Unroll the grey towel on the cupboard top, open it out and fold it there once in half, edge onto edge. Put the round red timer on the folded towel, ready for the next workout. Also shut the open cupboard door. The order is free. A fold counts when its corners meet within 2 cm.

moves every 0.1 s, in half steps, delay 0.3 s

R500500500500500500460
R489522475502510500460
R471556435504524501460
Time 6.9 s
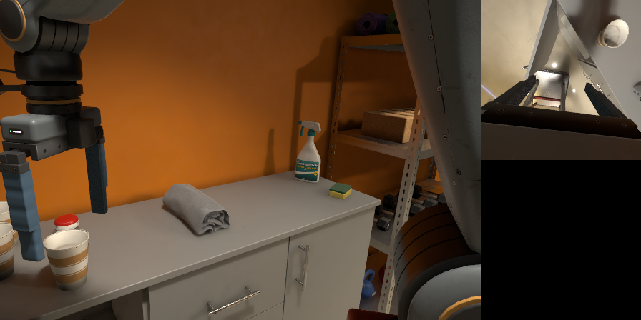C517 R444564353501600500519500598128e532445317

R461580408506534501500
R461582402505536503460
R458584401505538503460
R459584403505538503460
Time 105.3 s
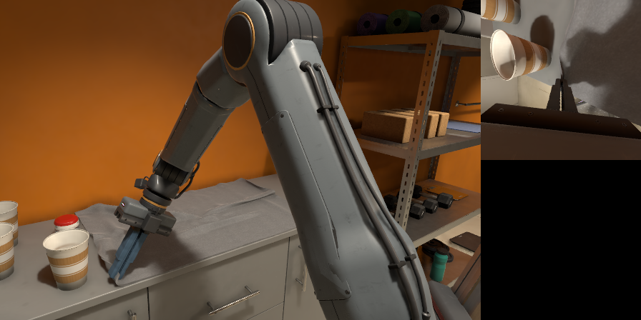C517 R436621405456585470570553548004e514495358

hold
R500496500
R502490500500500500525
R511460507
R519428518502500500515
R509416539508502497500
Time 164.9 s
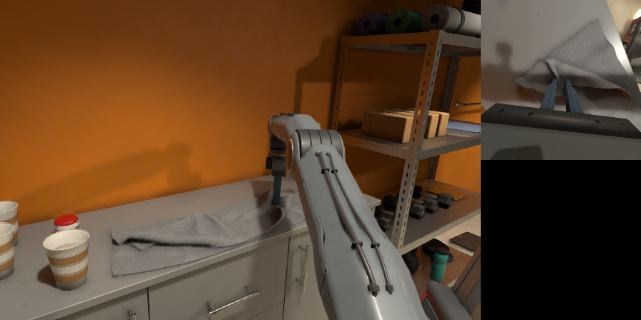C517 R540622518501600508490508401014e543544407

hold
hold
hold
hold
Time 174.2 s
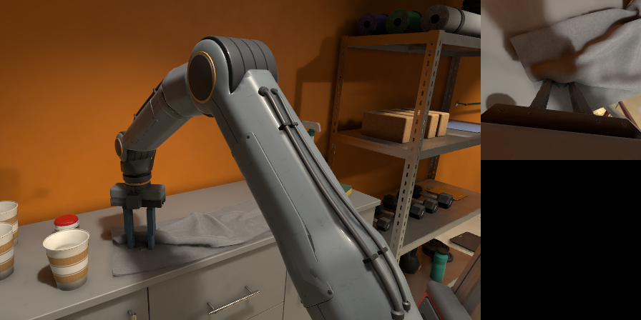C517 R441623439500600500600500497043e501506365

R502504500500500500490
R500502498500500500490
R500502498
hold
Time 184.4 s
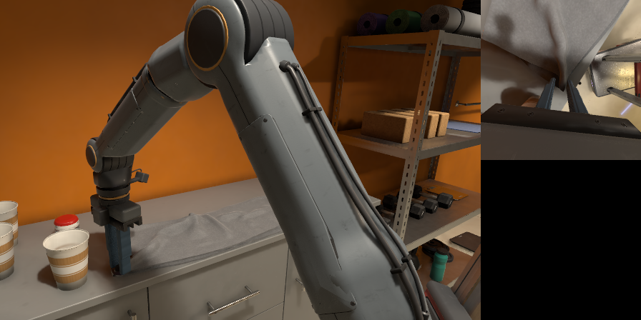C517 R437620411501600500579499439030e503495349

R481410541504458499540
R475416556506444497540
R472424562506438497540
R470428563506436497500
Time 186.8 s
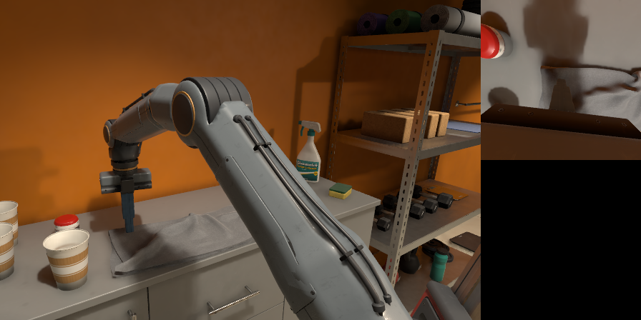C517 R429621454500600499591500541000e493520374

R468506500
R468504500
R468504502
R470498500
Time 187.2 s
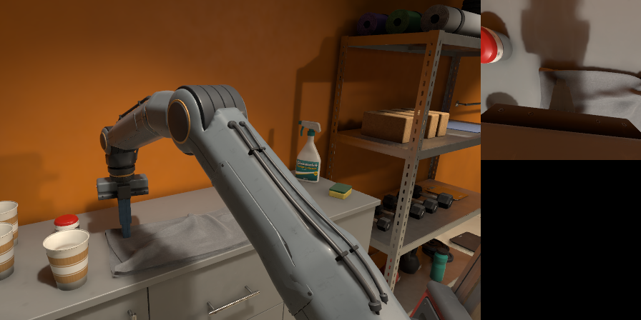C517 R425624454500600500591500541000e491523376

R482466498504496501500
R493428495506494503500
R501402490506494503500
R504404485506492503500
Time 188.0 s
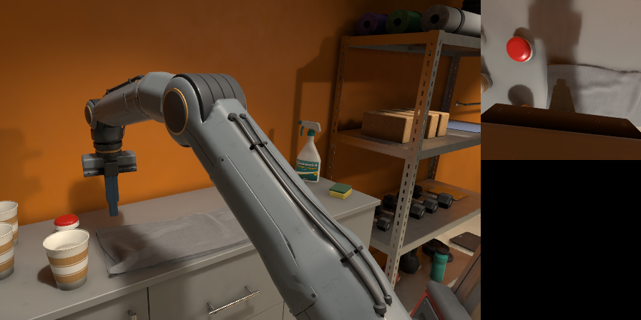C517 R419603452497600505589500546000e491518371

R503444475
R501482490
hold
R500500500500500500500
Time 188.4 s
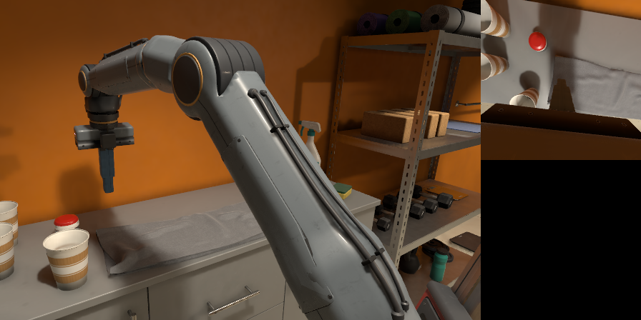C517 R420583444495600508583500556000e496507362

R494502503500498500540
R463510507505492503540
R429522510509486507540
R413526512509484507540
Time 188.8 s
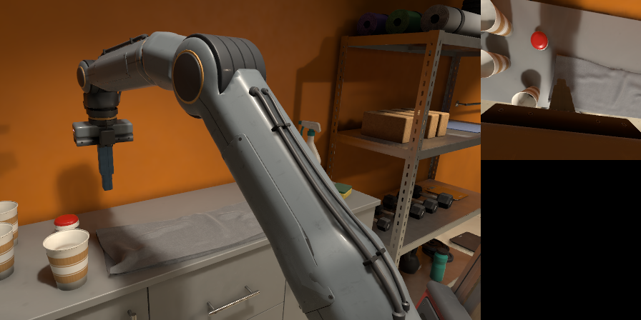C517 R420583443495600507583500556000e497506361

R411526514509484507540
R413532516509486509540
R421538513509488507540
R437548515507492505524
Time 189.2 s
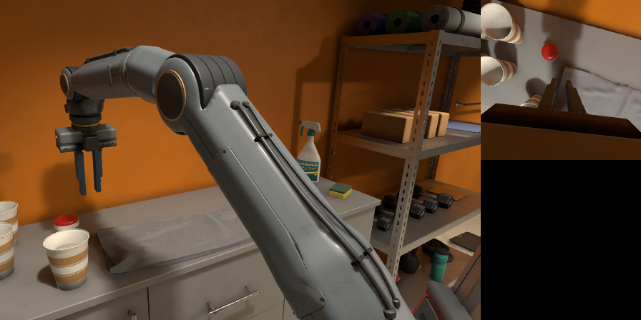C517 R406587445490599512577500564036e490512363

R454554514
R475534509
R490512503
hold
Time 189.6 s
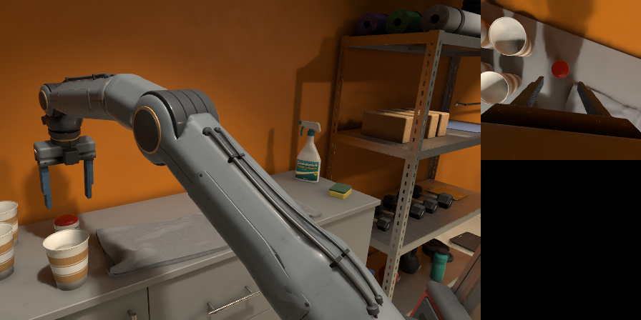C517 R390596448486598516572499570088e481524367

hold
R495538507
R490576515
R488588518
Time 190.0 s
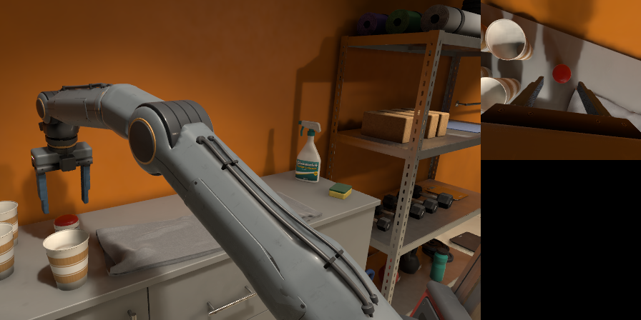C517 R388599449485598516572500570088e478529368

R492568513500498502500
R491560509
R491554507500500500500
R493534505
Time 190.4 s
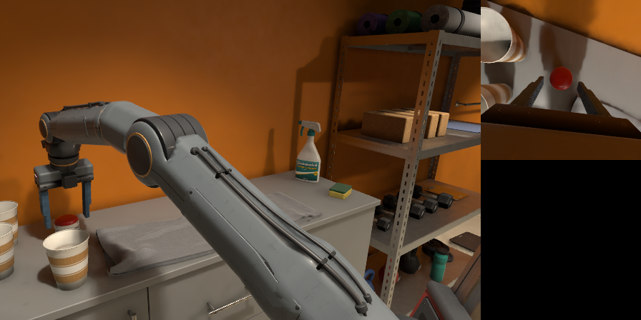C517 R386613452485598516572500570088e476535371

hold
hold
R500500500500500500493
R500500500
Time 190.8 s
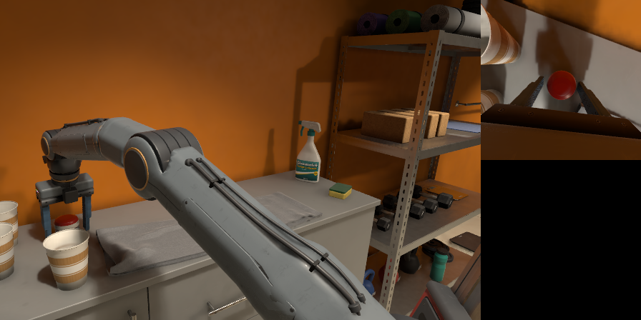C517 R385623453485598515572500570088e474541373

hold
hold
hold
R500500500500500500493
hold
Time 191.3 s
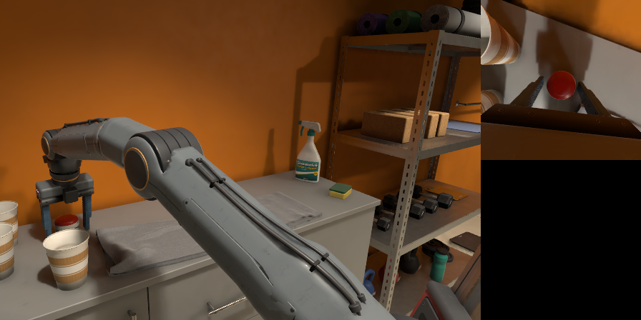C517 R385623453485598515572500570088e474541373

R500500500500500500493
hold
R500498498500500500493
hold
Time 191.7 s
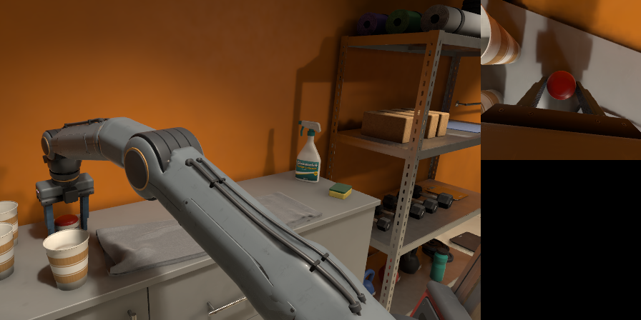C517 R385623453485598515572500570074e474541373

R500498500500500500493
hold
hold
R500498500500500500504
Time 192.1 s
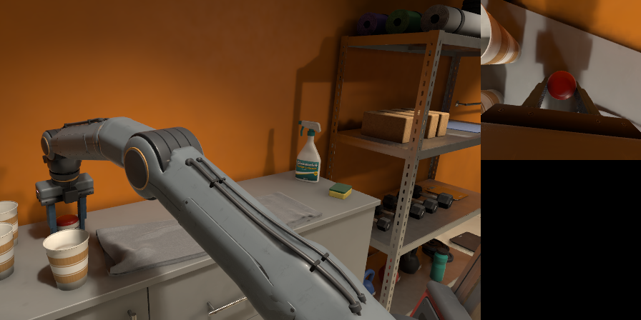C517 R385623453485598515572500570061e474541373

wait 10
R506456499
R514416498
R532398500
R551418501500502500500
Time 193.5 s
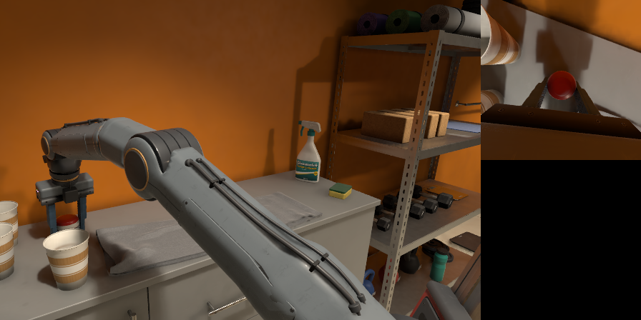C517 R385623453485598515572500570061e474541373

R583442503500506500500
R612468505500508500500
R628488505500508500500
R628494503500508498500
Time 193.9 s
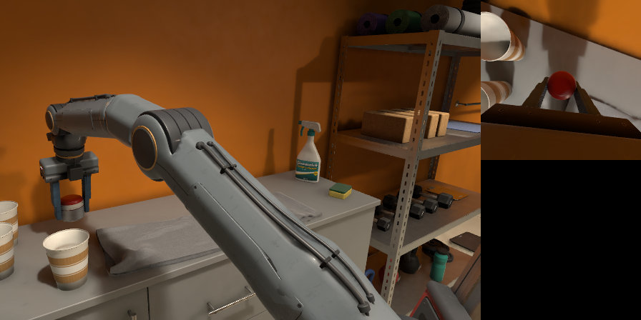C517 R391605453485598516572500570061e480530370

R626498503500508498500
R628498505498508498500
R628498505498508498500
R628500505500508498500
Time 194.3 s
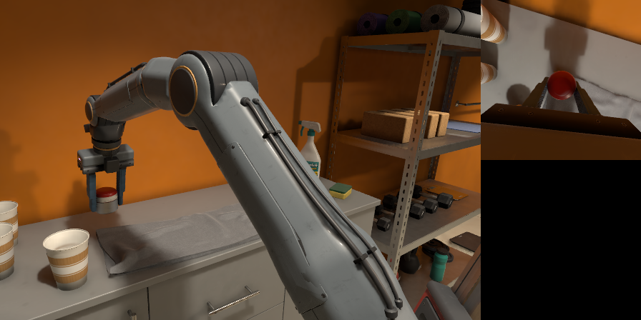C517 R417601454485597517576500565061e496509365

R628502503500508498500
R624510503500508498500
R602530504500506498500
R575552504500504498500
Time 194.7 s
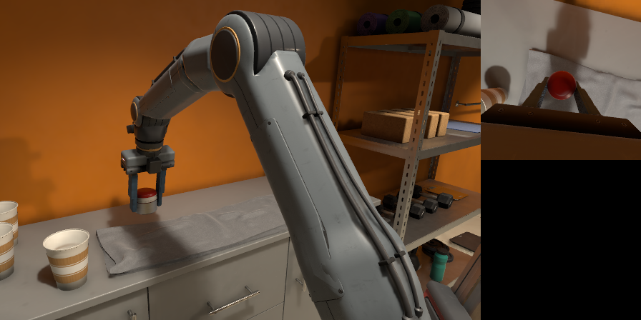C517 R444601456486597517580501561061e511498361

R547570502
R526572500
R512560500
R504536501
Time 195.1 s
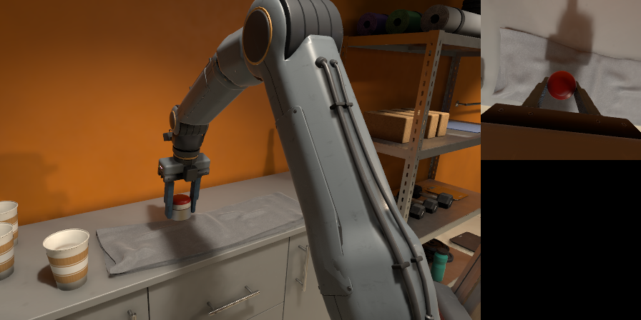C517 R466607456487598518582500557061e520493359

R500516500
hold
hold
R498502500500500500531
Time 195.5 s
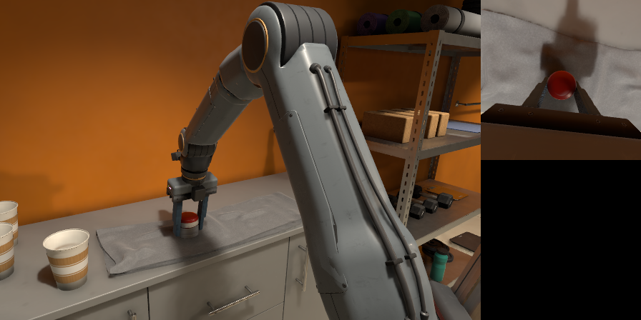C517 R470620456488598518582500557061e520496363

hold
R500502500
hold
hold
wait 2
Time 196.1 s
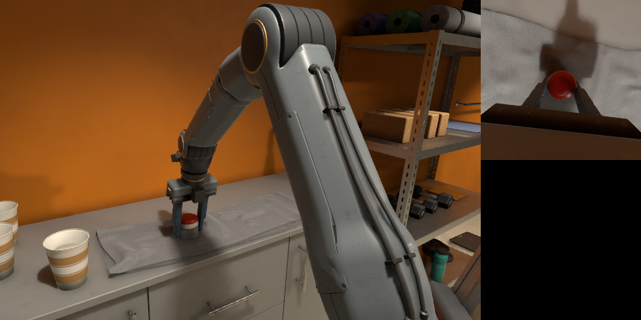C517 R470620456488598518582500557061e519496363

hold
R501478496
R507442489
R512414482
R514408482
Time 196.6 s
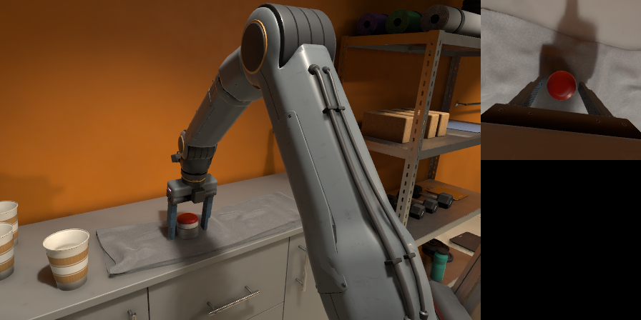C517 R470621456488598518582500557092e519496363

R518404485
R525396489498502498500
R531392490495502497500
R535392493494500497500
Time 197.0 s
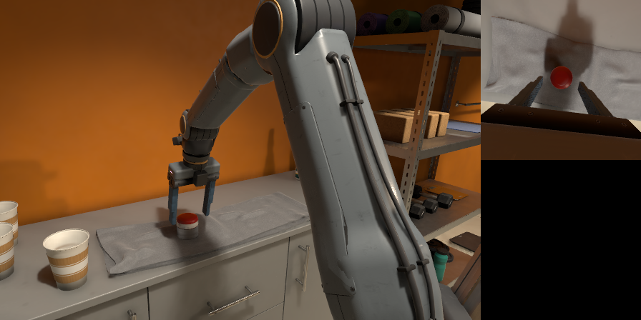C517 R472605454488598518582500557092e524490355

R542388496494500497500
R542388496495500497500
R542388496495500497500
R540388497493500495500
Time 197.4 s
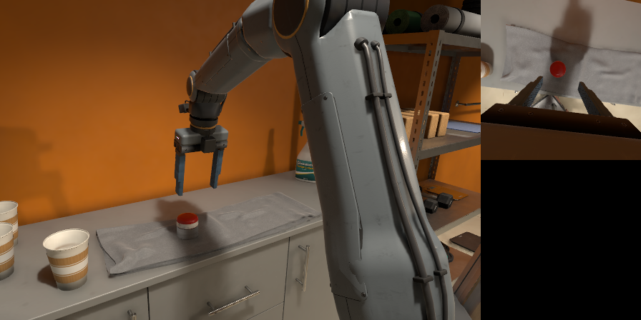C517 R478582452489598516583500556092e529485347

R532412498
R516460498
hold
R498502500
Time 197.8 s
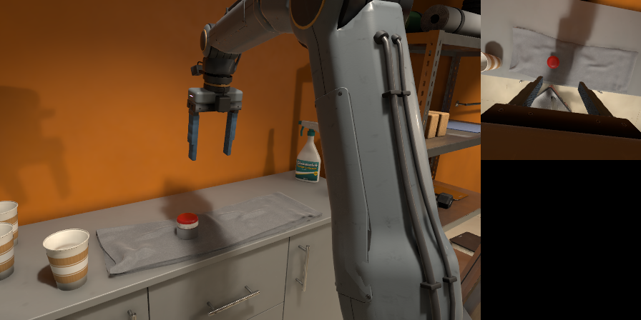C517 R487558451491599513583500556092e533484344

hold
hold
hold
R498502500
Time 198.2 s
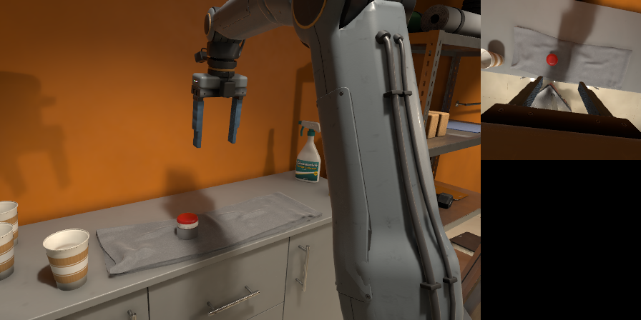C517 R489553451492599512583500556092e533483344

hold
hold
hold
hold
hold
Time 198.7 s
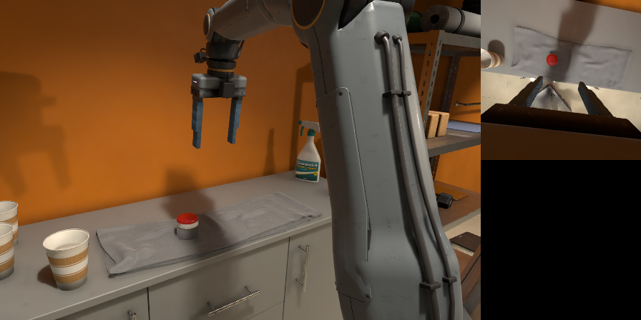C517 R489553451492599512583500556092e533484344

hold
hold
hold
hold
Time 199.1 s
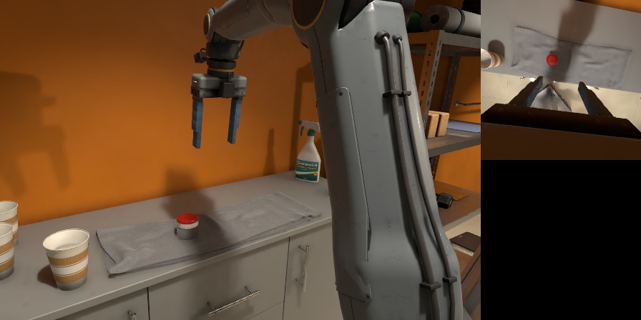C517 R489553451492599512583500556092e533484344

hold
hold
hold
hold
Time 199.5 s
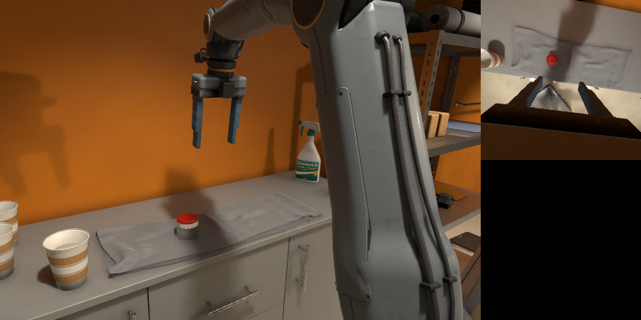C517 R489553451492599512583500556092e533484344

done
